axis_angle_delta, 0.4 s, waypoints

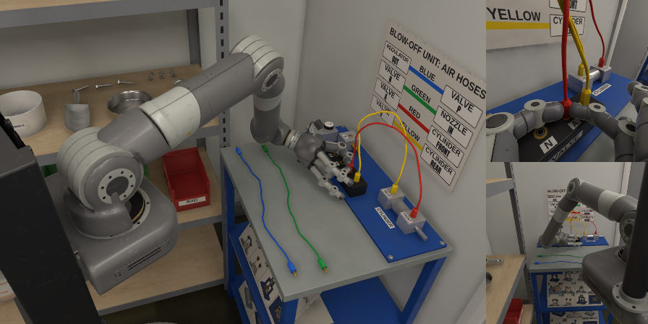R 737 -95 67, 40 -89 -22, -91 -41 0, 6, tips 0 -17 158, 30 95 176, 0 13 161, -30 95 176. Base. Camera -124 -590 870, 51 58 -64, 75 -66 1

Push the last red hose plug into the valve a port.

position: 0.0 0.1 0.0; rotation: 0.75 0.66 -0.01 1.0; gripper: 1.1; thumb: 0.0 -0.3 0.0; index: 0.0 0.0 0.0; middle: 0.0 0.3 0.0; ring: 0.0 0.0 0.0
